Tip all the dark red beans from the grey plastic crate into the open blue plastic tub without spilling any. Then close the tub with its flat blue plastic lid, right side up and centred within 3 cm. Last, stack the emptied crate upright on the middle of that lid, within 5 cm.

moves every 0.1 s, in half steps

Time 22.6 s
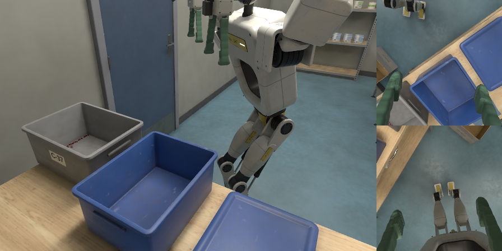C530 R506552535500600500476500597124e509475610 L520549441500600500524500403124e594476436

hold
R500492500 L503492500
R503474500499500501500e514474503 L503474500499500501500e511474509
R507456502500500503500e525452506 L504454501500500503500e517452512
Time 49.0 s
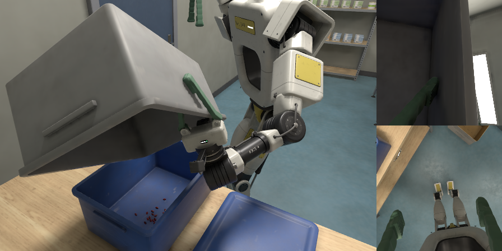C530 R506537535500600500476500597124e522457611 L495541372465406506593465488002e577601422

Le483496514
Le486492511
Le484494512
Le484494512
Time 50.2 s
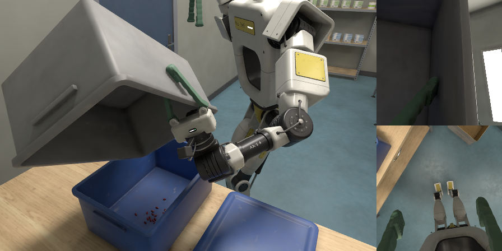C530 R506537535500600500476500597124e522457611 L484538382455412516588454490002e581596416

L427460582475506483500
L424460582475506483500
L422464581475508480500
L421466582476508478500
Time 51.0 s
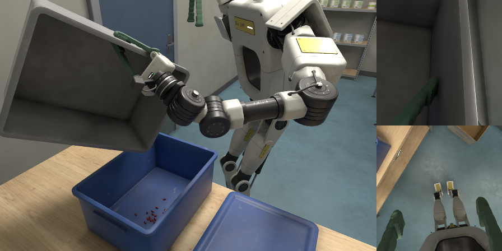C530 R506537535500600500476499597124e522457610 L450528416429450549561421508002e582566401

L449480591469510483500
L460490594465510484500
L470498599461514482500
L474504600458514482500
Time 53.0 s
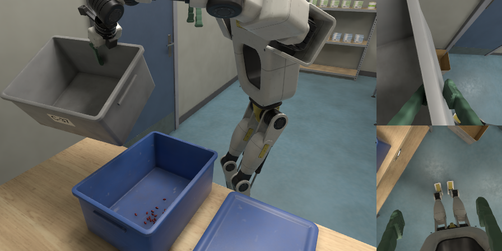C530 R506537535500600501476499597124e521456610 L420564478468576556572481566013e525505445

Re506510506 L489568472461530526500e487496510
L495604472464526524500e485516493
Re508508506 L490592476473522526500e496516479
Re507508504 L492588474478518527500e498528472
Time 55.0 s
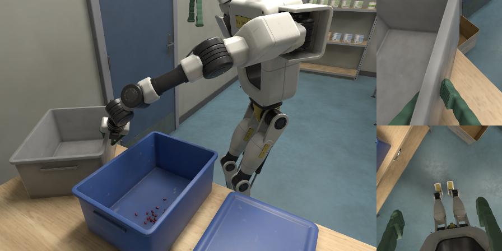C530 R506537535500600500476500597124e521456610 L417644467462579549593529525004e518550444

hold
hold
L501508499501500499540
L501508499501500499540
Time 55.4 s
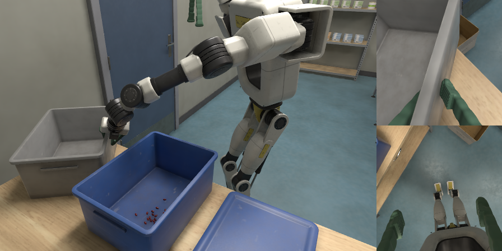C530 R506537535500600500476500597124e521457610 L417644467464579549593527525006e518550445

L500508500500500503540
L501502499501500504540
L500498500500500503540
L500498500500500500528
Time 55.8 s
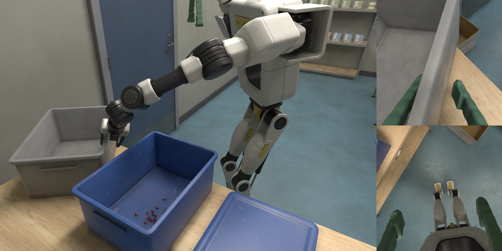C530 R506537535500600500476500597124e521456611 L417646467463579549593528525046e518551444

L499498501500500500500
L500500500
hold
hold
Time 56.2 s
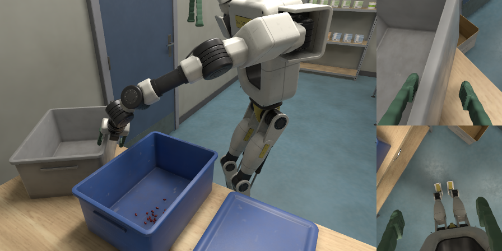C530 R506537535500600500476500597124e521457610 L417646467463579549593528525072e518551444

L500492500
L501474501
L501450501
L504424504
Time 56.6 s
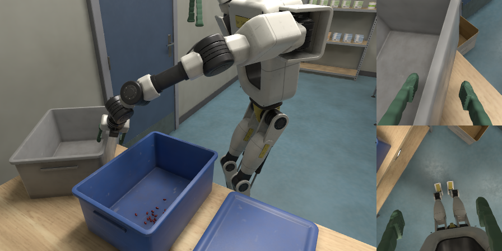C530 R506537535500600500476500597124e521456610 L417640467463579549593529525072e519546442

L507406504e517432469
L508396506500498500500
L516402499500492497503
L538422482500476492500e547438448
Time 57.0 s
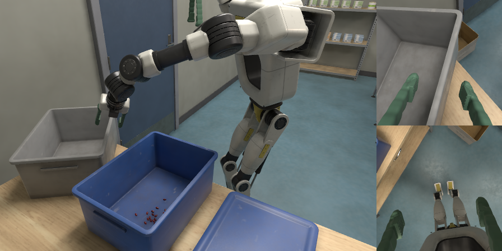C530 R506536535500600500476500597124e521457610 L419619467461579548592529528072e524530435

L566450464499460484508e570458429
L587464449499446482500e585472418
L601472438502436479505
L611476434503430477500
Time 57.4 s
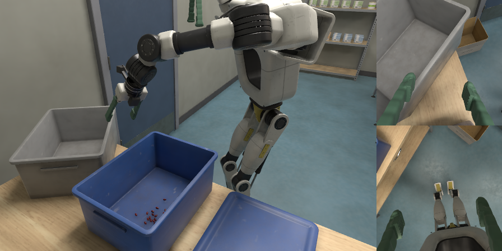C530 R506537535500600500476500597124e521457611 L437610457456584531577518561085e542523418

L614478434506430477505
L613482432509430478500
L610486429512430478505
L611488428514430480500e581490466
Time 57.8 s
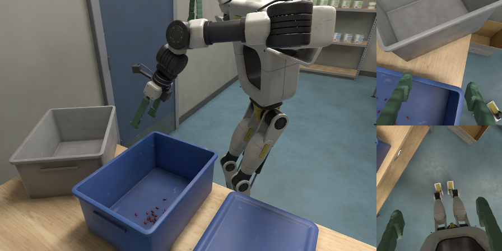C530 R506536535500600500476500597124e521457611 L461606443457589513537504593095e562520406

L614490428516430482505
L616494430519432485500
L617502428520432486505
L616504430521432490500
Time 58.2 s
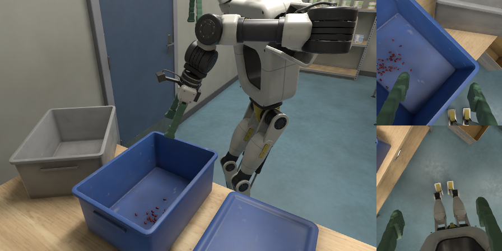C530 R506537535500600500476500597124e521456611 L486604428461592504487490599104e583523399

L617508431521434493504
L616514435521432496500
L614522437521432499505
L615530438521430502500
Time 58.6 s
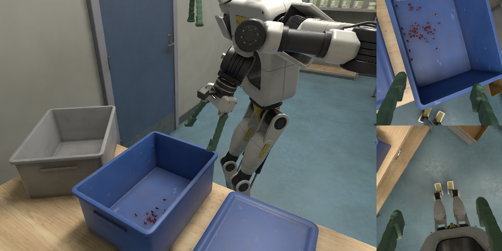C530 R506536535500600500476500597124e521456611 L511607414462592500441476577113e610534397

L613538441523430506505
L608544448521430507500
L604550455518428510504
L601558463515428516500e625572565
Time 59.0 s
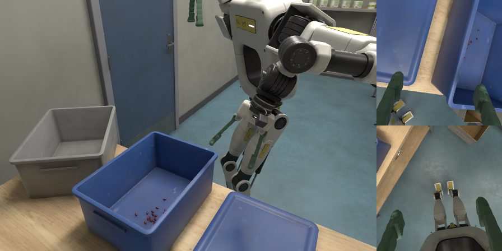C530 R506536535500600500476500597124e521456611 L535616402457590492413462532122e639549404

L591560473512434516500
L553536485507460510500e564522543
L517510495e521480510
L499502499e504466496
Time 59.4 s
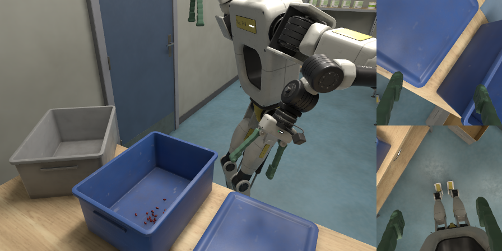C530 R507536535500600500476500597124e521456611 L548624398454587484411454502122e655555414

Le499464493
Le496466493
L501498501500500500500e499470496
Le500470497
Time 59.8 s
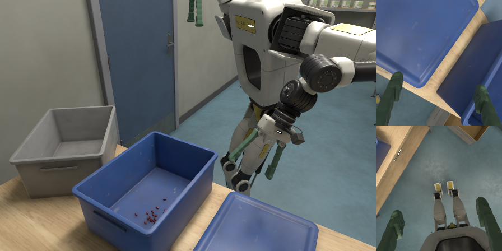C530 R506537535500600500476500597124e521457610 L547624398455588484411454502122e655548413

Le500468497
Le500468497
Le497470497
Le497470497
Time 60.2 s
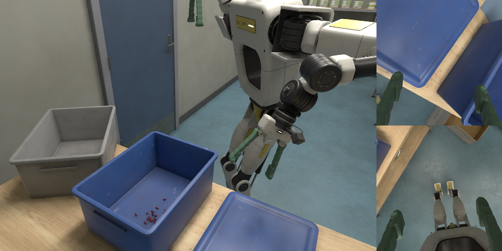C530 R506536535500600500476500597124e521456610 L547624399455588484411454502122e654541412

Le494470497
L500500500e494472497
Le492472497
Le496472499
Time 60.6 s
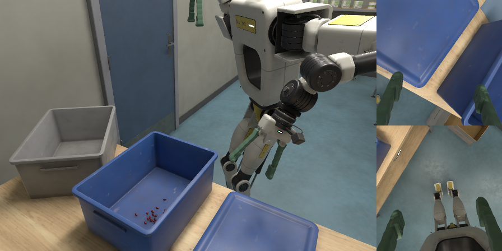C530 R506536535500600500476500597124e521456610 L547624398455588484411454502122e653535411

Le493472498
Le493472498
Le493472498
Le493472498
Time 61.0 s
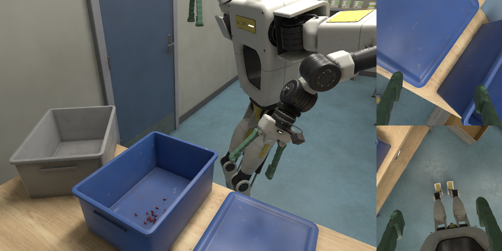C530 R506536535500600500476500597124e521456610 L547624399455588484411454502122e652528411

Le490474498
Le492474500
Le492472500
Le489472500
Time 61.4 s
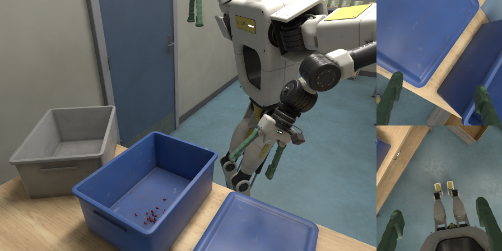C530 R506537535500600500476500597124e521457610 L547624399455588484411454502122e649523411

Le489472500
Le487472498
Le487472498
Le486472500
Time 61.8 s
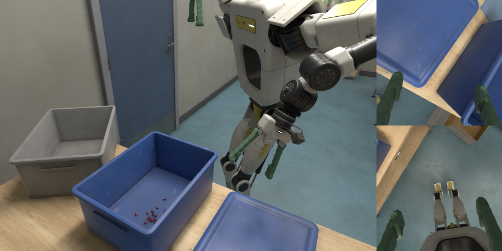C530 R506536535500600500476500597124e521456610 L547624399455588484411454502122e647517410

Le484474501
Le484472501
Le484472501
Le483472500
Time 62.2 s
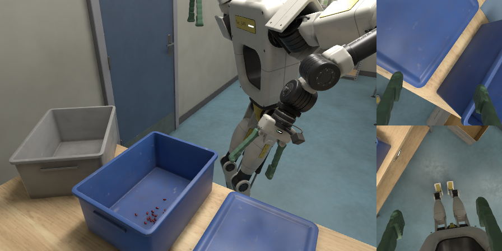C530 R506536535500600500476500597124e521456610 L547624398455588484411454502122e643511410

Le480472500
Le482472501
Le479474501
Le479472501
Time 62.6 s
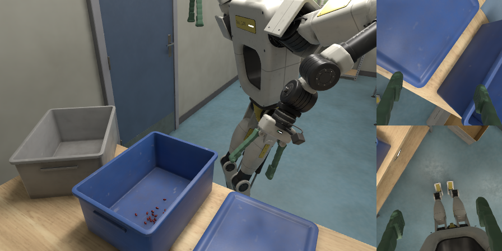C530 R506537535500600500476500597124e521457610 L547624398455588484411454502122e639505410

Le476472501
Le475472502
Le475474502
Le472474502
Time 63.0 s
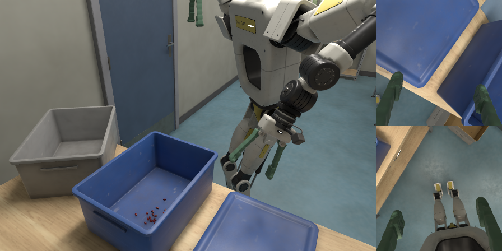C530 R506537535500600500476500597124e521457610 L547624399455588484411454502122e633499411

Le472474502
Le469474502
Le467474504
Le467476504
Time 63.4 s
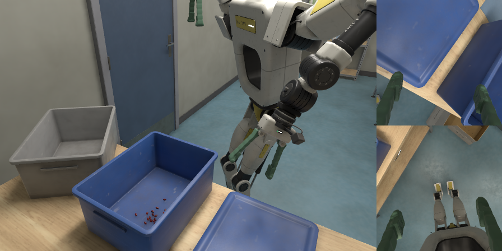C530 R506536535500600500476500597124e521456610 L547624398455588484411454502122e626493411

Le465476504
Le465476504
Le463478505
Le463480505
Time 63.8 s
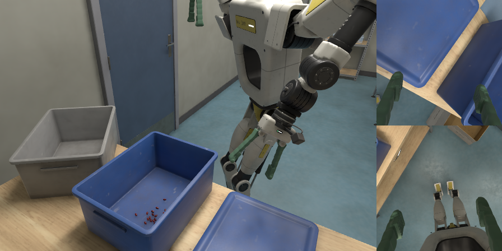C530 R506536535500600500476500597124e521456610 L547624399455588484411454502122e619488412

Le459480506
Le459480506
Le457482505
Le457484505
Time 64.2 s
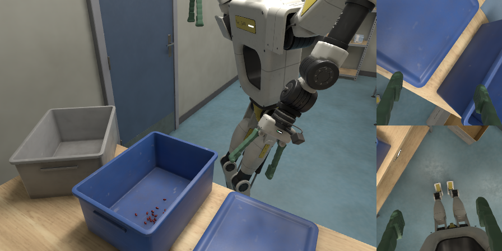C530 R506536535500600500476500597124e521456610 L547624399455588484411454502122e609484414

L516516499501486504500e477506494
L552554499504456513500e520556466
L576582501505436520500e549600447
L576594507504432524500e532630438
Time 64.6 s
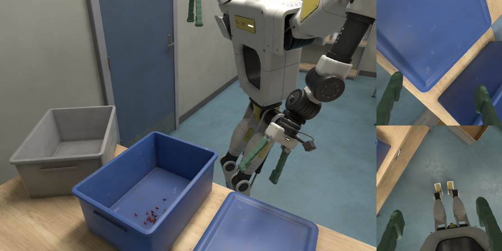C530 R506536535500600500476500597124e521456611 L556633399454585473418448477122e611494408

L569594511501436521500e511648442
L559582515498444516500e515650455
L548572518496452513500e536654471
L544564519496458513500e557654490
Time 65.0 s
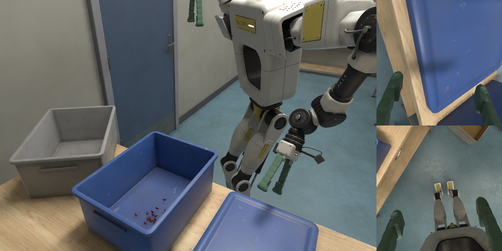C530 R506537535500600500476500597124e521456610 L569652402458579455442438447122e615525398

L539560518494462511500
L529548516496470510500
L521536513497478506500
L510522507497486503500
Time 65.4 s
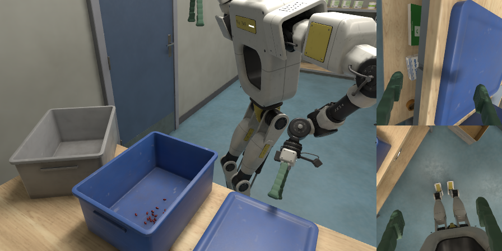C530 R507536535500600500476500597124e521457611 L576662405465575444460434437122e626551400

hold
hold
hold
L500502497
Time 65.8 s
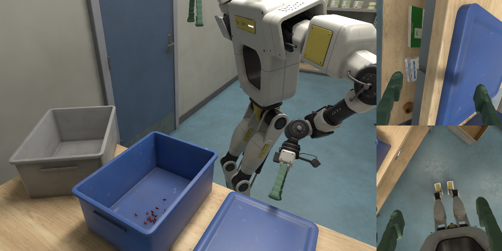C530 R506536535500600500476500597124e521457610 L576663405466574443462433436122e627555401

L492514489
L485528479
L483538474
L486542477
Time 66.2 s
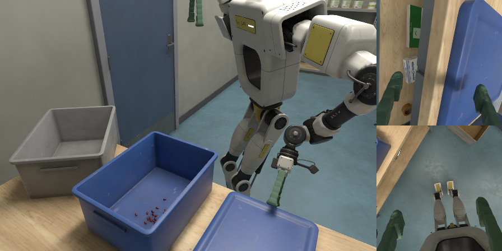C530 R506536535500600500476500597124e521457610 L573669401466574442462433437122e627555401

L493540484
L501532499e514522509
L514518523e522532514
L528506546e525540517
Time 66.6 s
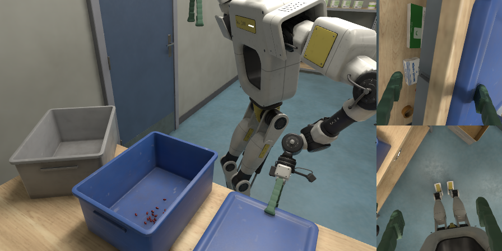C530 R506536535500600500476500597124e521456611 L573675401466574442462433437123e629560403

L537504559
L537504561
L536504560e545556537
L534504558e556554546
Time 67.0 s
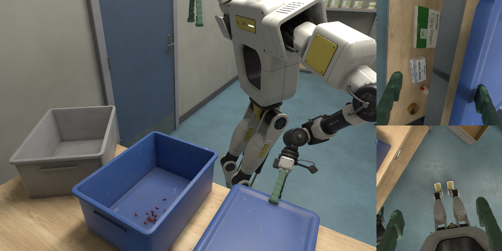C530 R506537535500600500476500597124e521456610 L580675413465574442462433437123e637571409

L537504556e563546550
L536502554e564538555
L530488546e567520552
L521472530499502501492e566502548
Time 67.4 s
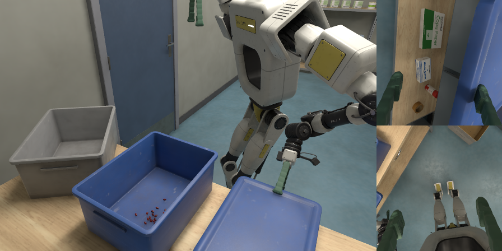C530 R506536535500600500476500597124e521456610 L587674424466574443461433436122e650579420

L513468502490506510500e557488536
L507474476480512520481e546484530
L503482458471518528500e543488533
L505488451467522532485e546496542
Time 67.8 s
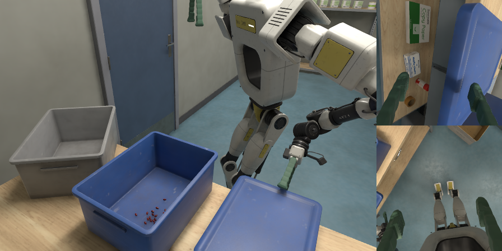C530 R506537535500600500476500597124e521456610 L589669420453561437466421449103e661576427

L506488449464524535500e549508553
L509488449463524536482e542520563
L508486451464524535500e537534567
L508488453466522533487e524546574
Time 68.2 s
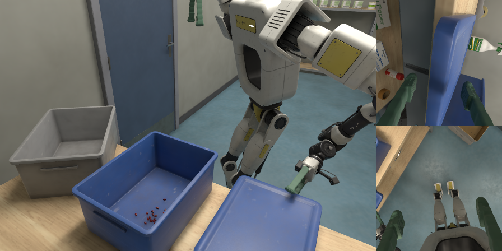C530 R506536535500600500476500597124e521456611 L590666409429528435482404478078e670580439

L509490461468518528500e513558571
L505492470474516522495e502556562
L500494477483510517500e494542542
L500494483490506510500e495528527
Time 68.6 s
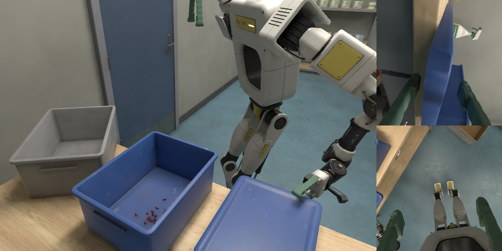C530 R506536535500600500476500597124e521456611 L592664402419503442498400498066e671591452

L503498492496502504500
hold
L501502501500500500500
hold
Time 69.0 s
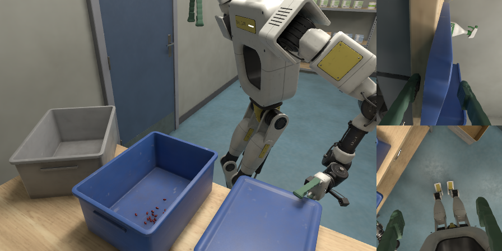C530 R506536535500600500476500597124e521457610 L592664401418500443500400500066e671593454

hold
L494502494500500500478
L490504490500500500460e499504504
L493504493500500500460
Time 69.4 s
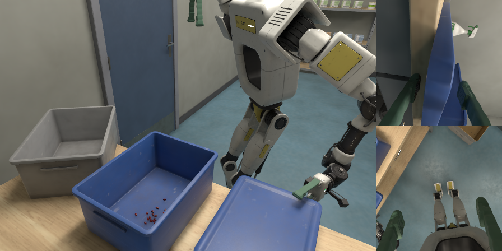C530 R506536535500600500476500597124e521456610 L591664400418500443501400500061e671594454

L499502499500500500460
L500500500499500499460
L500500500500500500465
hold
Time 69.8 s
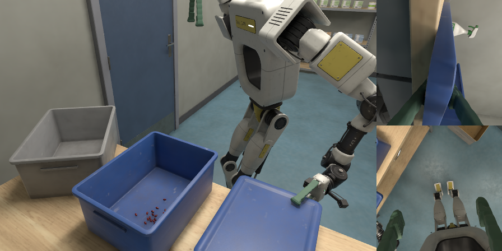C530 R506536535500600500476500597124e521456610 L591665400418500443500400500007e671594455

L500500500500500500500
hold
L500498500
L500480500497500503500e508488503
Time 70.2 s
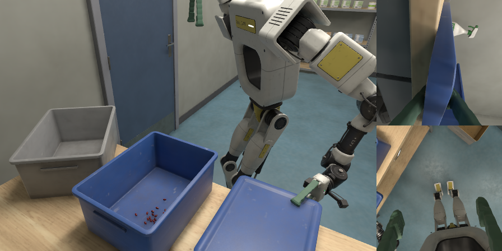C530 R506536535500600500476500597124e521456610 L591664400418500443500400500002e671594455

L500456500496500507500e521486516
L500432500491500511500e528478523
L500414500488500514500e532474530
L503408500488500517500e526476527
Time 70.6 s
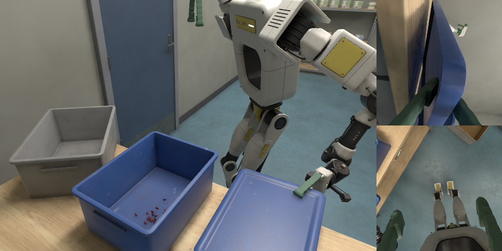C530 R506536535500600500476500597124e521456610 L591652399418493442506400504003e677588458

L501408499486500520500e518486521
L501428499487500518500e512498527
L499446499491500514500e508506528
L500470500493500510500e504510524
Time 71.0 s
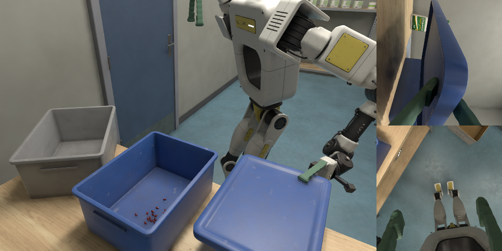C530 R506536535499600500476500597124e522456611 L591636399419482444515402510003e681583462

hold
hold
L503500500497500506500
L500496500496500507500
